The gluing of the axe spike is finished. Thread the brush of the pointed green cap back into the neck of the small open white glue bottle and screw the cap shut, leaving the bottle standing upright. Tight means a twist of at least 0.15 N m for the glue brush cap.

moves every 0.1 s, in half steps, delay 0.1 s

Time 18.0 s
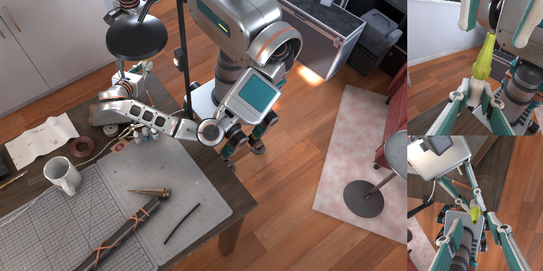C560 R439714464500600500414500551046e412656543 L439739464527536589596500471021e500740388

R501548501500468500500
R500542500500478500500
R500534500e491512498
R500524500e494506503
hold
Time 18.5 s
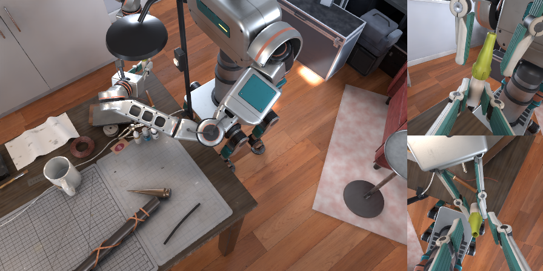C560 R440723464500600500407500536046e409659542 L439739464527536589596500471021e500740388

hold
R500502500500500500460
R500500500500500500460
R500500500500500500460
hold
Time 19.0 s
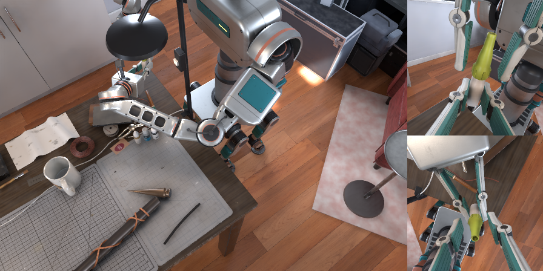C560 R440724464500600500407500536042e409659542 L439739464527536589596500471021e500740388

R500500500500500500467
hold
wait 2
R500500500500544500500
R500500500500588500500
R500500500500626500500
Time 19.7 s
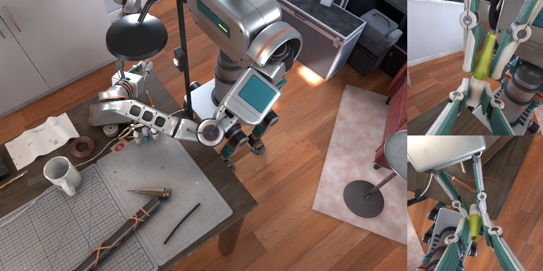C560 R440724464500600500410500545024e409659542 L439739464527536589596500471021e500740388

R500500500500640500500
R500500500500646500500
R500500500500648500500
R500500500500650500500
R500502500500650500500e509488502
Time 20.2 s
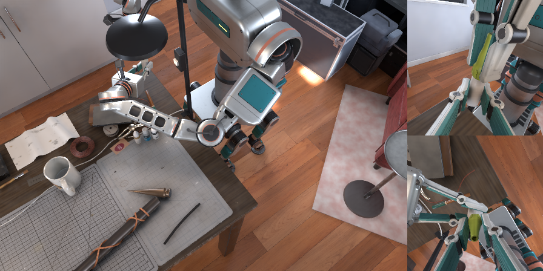C560 R440724464500600500483500599024e409659542 L439739464527535590596500471021e500740388

R500502500500650500500 L500500500497500500500
R501500501500648500500
R501500501500648500500
R501500501501648499500
R500502500501650499500
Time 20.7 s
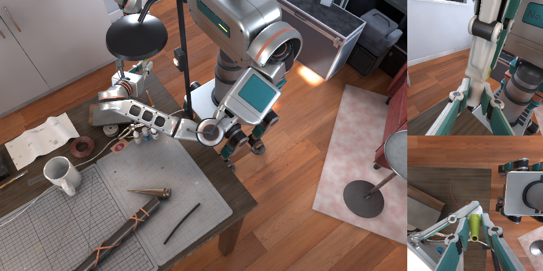C560 R440724464499600499573501568024e411657543 L439739464528536589596500470021e500740388

R500502500500650497500
R500502500499650499500
R500500500499650499500
R501500501500650500500e511488499
R501500501500650500500
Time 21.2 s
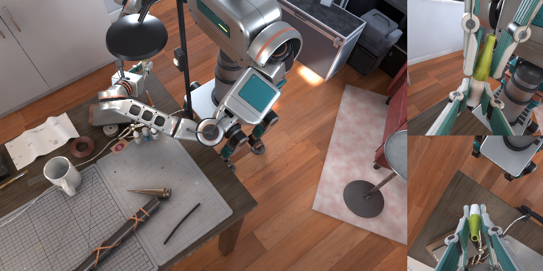C560 R439724464499600500597501474024e411656543 L439739464528536589596500470021e500740388

R501500499500650500500
R500502500499648499500
R500502500499648499500e513486504
R500500500499648499500
R501500501500650500500
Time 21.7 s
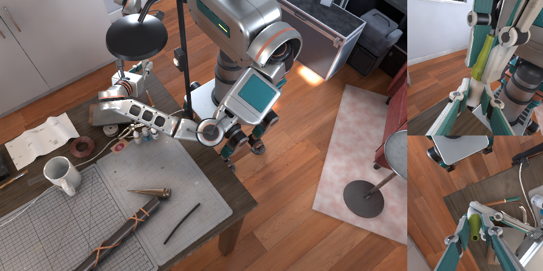C560 R439725464500600500521500402024e414653544 L439739464527536589596500471021e500740388

R503500500500650500500
R500500500500650500500
R500502500499650499500
R500502500499650499500
R500502500499642499500e519480503
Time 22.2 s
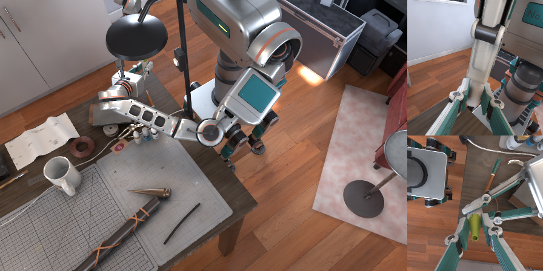C560 R439725464500600500429500430024e417650545 L439739464527536589596500470021e500740388

R500500500501604499500
R503500500501562499514
R500500500501526499513
R500500500
hold
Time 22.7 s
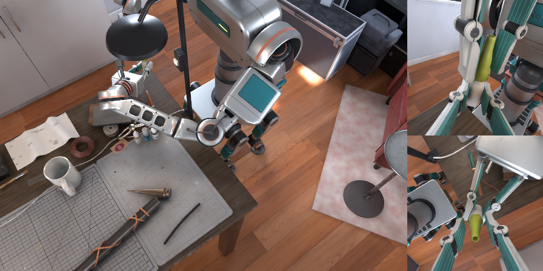C560 R440725464500600500405500468037e419648545 L439739464527536589596500471021e500740388

R500500500500494500500
R500500500500454500500
R500500500500410500500
R500500500500374500500
R500500500500356500500
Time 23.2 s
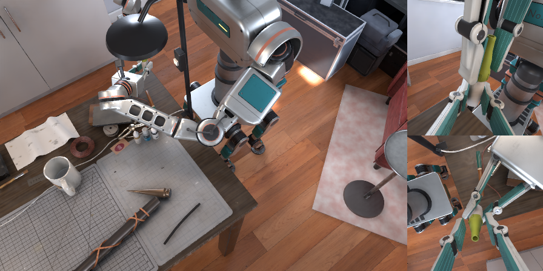C560 R440725464500600500417500445037e418649545 L439739464527536589596500471021e500740388

R500500500500350500500
R500500500500354500500
R500500500500392500500
R500500500500436500500
hold
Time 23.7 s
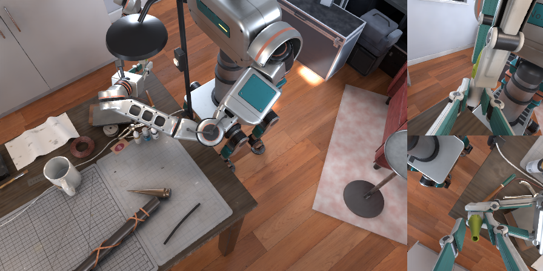C560 R440725464500600500491500400037e414652544 L439739464527536589596500471021e500740388

R500500500500490500463
hold
hold
hold
R500500500500508500500
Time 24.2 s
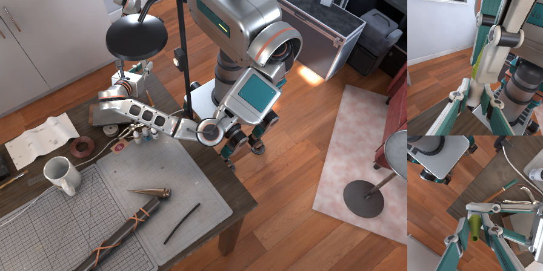C560 R440725464500600500499500400024e414653544 L439739464527536589596500471021e500739388

R500500500500546500500
R500500500500592500500e513486504
R500500500500626500500
R500500500500644500500
R500500500500650500500
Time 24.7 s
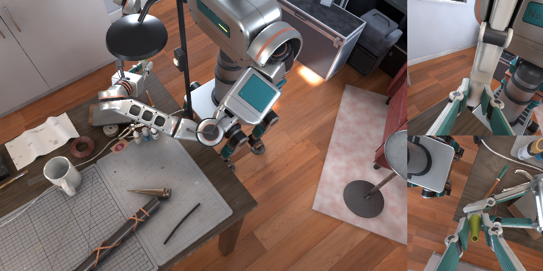C560 R440725464500600500455500411024e415651544 L439739464528536589595500470020e500740388

R500502500500646500500
R500502500500610500500
R500500500500566500500
hold
L499500499501496499500
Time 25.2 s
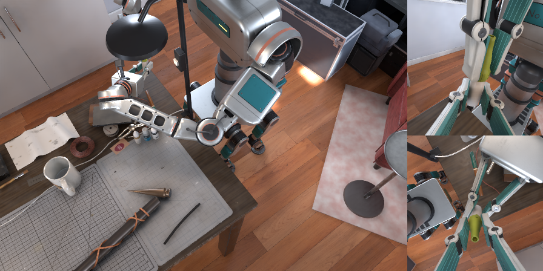C560 R440725464500600500406500465024e418648545 L439739464528536589595500470021e500739389

hold
hold
hold
R500500500500502500522
hold
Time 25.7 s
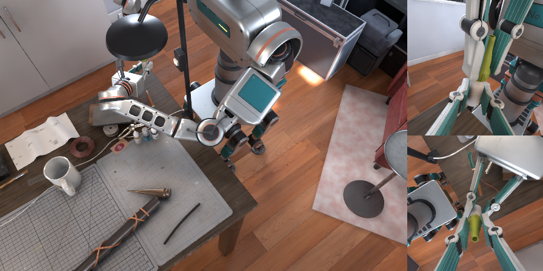C560 R439725464500600500405500468024e418648545 L439739464528536589596500470020e500740388

hold
hold
hold
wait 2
L500500500500502500500
hold
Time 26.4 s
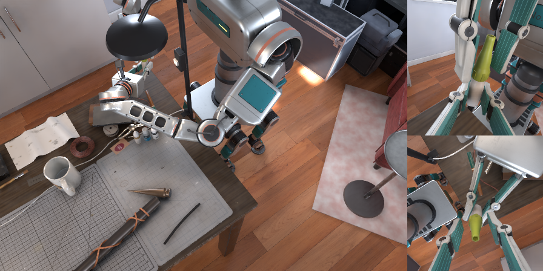C560 R440725464500600500405500469046e418648545 L439739464527535590596500471020e501740388

hold
hold
hold
R501468501
R500436503
R503408506
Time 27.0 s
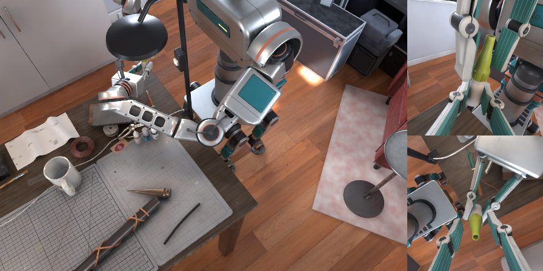C560 R439721464500600500405500468046e419647545 L439739464528535589596500471020e500740388

R508400515 L504498493499498501500
R514406532 L516498452499488501500
R518416546 L531496404497478500500e576514439
R516442539 L544494362497470500500e609514421
R513466525 L552494344494466500500e623508417
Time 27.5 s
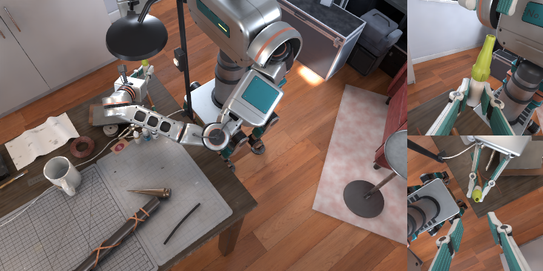C560 R441705469500600499405500469046e424642550 L442739455521537591597500477020e505741384

R503488511 L556496340496466499500
L560502341496464499500
L566506341497464500500
L569512344497464500500
L573518345497464500500
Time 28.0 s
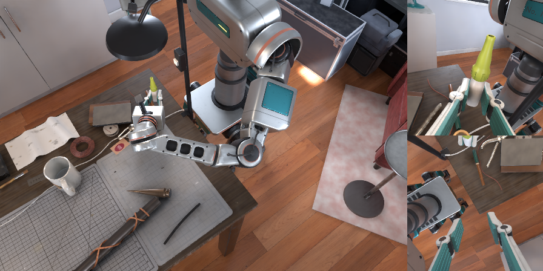C560 R442702471500600500405500469046e425641554 L453739425498539592600500502020e531742370

L574522349497466500500
L579528350500466500500
L582534353500464500500
L585538356500464500500
L586542357500464500500
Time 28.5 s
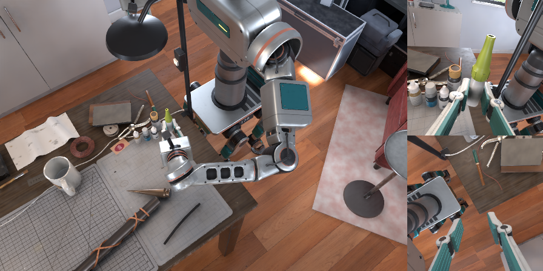C560 R442702471500600500405500469046e425641554 L469744392473539588596500529020e564740363

L588546361500466500500
L591552364501466501500
L594558369501466501500
L596562373501466501500
L593564379503466500500
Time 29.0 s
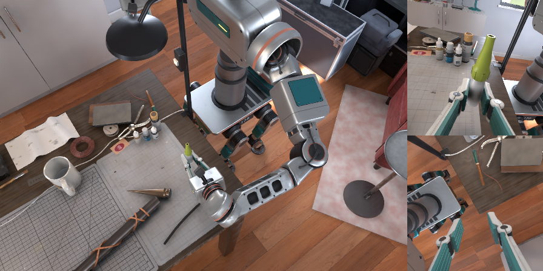C560 R442702471500600500405500469046e425641553 L485753368455538581587501548020e581736364

L586564389503468500500
L565562416503476500500
L543558447
R500500500 L521548473
L509536490
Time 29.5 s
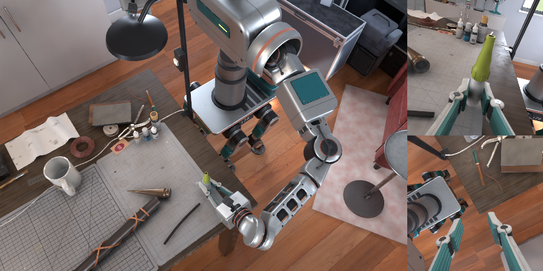C560 R442702471500600500405500469046e425641554 L499765351441536573578500563020e592734367

L503522497
hold
hold
L500502500
hold
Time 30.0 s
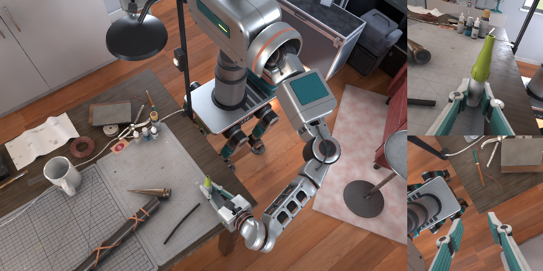C560 R442702471500600500405500469046e425641553 L500769350441536572578500563020e591736367

hold
L500500500500500500533
hold
hold
hold
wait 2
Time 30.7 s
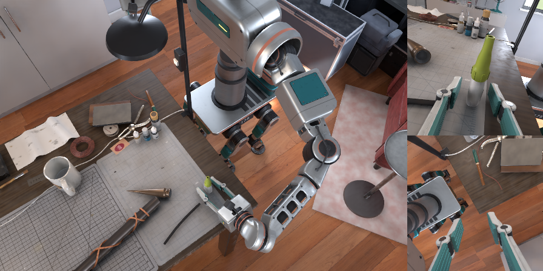C560 R442702471500600500405500469046e425641553 L500769350441536572578500563054e591736367

L503496497
L519478476
L536458454
L551442435
L553438432
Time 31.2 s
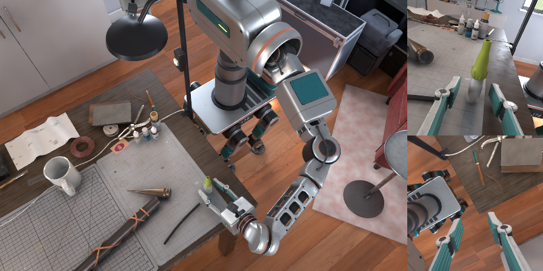C560 R442702471500600500405500469046e425641553 L504764345441536572578500563054e590734366

L541452448
hold
hold
L503496497
hold
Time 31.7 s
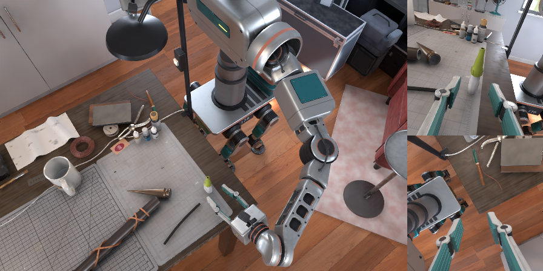C560 R442702471500600500405500469046e425641553 L509758338441536572578500563054e587731365

hold
hold
hold
hold
hold
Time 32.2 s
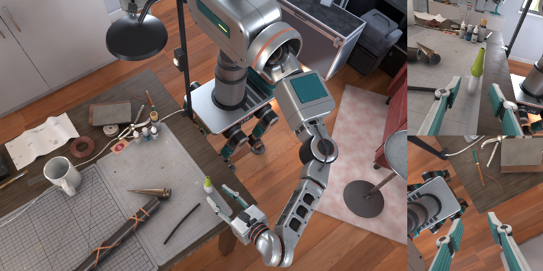C560 R442702471500600500405500469046e425641553 L509758338441536572578500563054e587731365

hold
hold
hold
hold
hold
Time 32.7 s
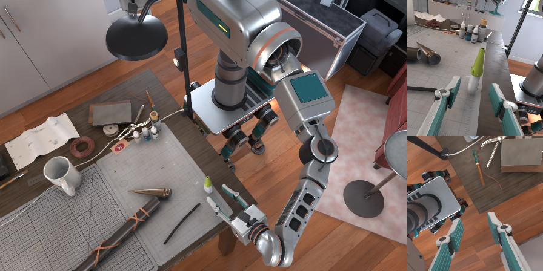C560 R442702471500600500405500469046e425641553 L509758338441536572578500563054e587731365

done
